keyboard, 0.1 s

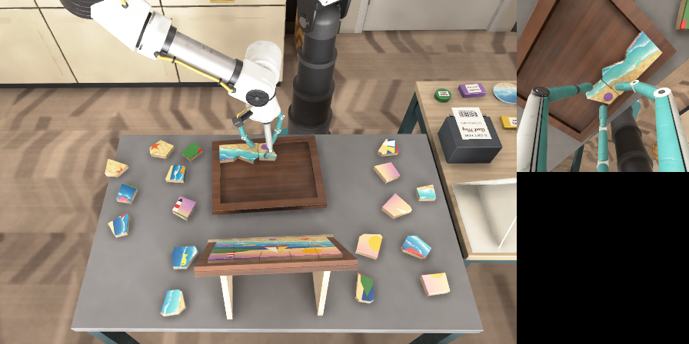R -1 864 666, 0 100 0, -24 0 97, 45, tips 0 -27 199, 26 17 199, -25 15 199. Base. Camera 1734, -1 83 56, 100 2 0

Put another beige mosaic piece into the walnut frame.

> a18 r2 s2 q1 z4 thumb 0 -1 1 middle -2 0 0
